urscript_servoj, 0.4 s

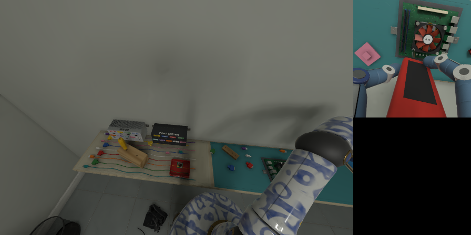R joints 16 53 -37 53 29 81 -132, 574 -317 200, 1 -1 -100, 5 100 -1, 40, tips 0 -26 144, 32 8 145, -18 18 144. Torso joints 579. Base. Head 25 45. Camera 13 186 754, 64 30 -71, 42 -91 0
servoj([0.2733, 0.9228, -0.6498, 0.9298, 0.5126, 1.4053, -2.3033])
rq_move(183)
set_thumb([0.000, -0.026, 0.144])
set_index([0.032, 0.008, 0.145])
set_middle([-0.018, 0.018, 0.144])
set_torso([0.579])
set_base([0.000, 0.000, 0.0000])
set_head([0.4378, 0.7867])

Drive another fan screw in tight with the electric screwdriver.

servoj([0.2911, 0.9335, -0.6384, 0.8845, 0.5036, 1.4480, -2.3181])
rq_move(210)
set_thumb([0.000, -0.001, 0.131])
set_index([-0.013, -0.002, 0.120])
set_middle([0.007, -0.009, 0.123])
set_base([0.000, 0.000, -0.0002])
